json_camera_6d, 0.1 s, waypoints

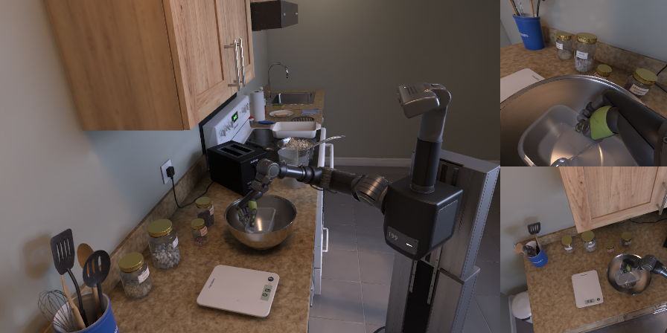R -2 210 1180, 21 97 -12, -95 23 20, 0, tips 16 42 112, 24 57 111, 6 56 113, -11 54 111, -28 56 98. Camera 756, -7 -91 -41
{"arm": {"position": [-0.002, 0.210, 1.180], "rotation": [-0.224, -0.072, -0.972, -0.952, 0.229, 0.202], "gripper": 0.000, "thumb": [0.016, 0.042, 0.112], "index": [0.024, 0.057, 0.111], "middle": [0.006, 0.056, 0.113], "ring": [-0.011, 0.054, 0.111], "little": [-0.028, 0.056, 0.098]}}

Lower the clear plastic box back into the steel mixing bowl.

{"arm": {"position": [-0.001, 0.221, 1.185], "rotation": [-0.222, -0.071, -0.973, -0.956, 0.214, 0.202], "gripper": 0.000, "thumb": [0.021, 0.064, 0.102], "index": [0.023, 0.048, 0.108], "middle": [0.006, 0.053, 0.111], "ring": [-0.011, 0.051, 0.110], "little": [-0.028, 0.056, 0.098]}}
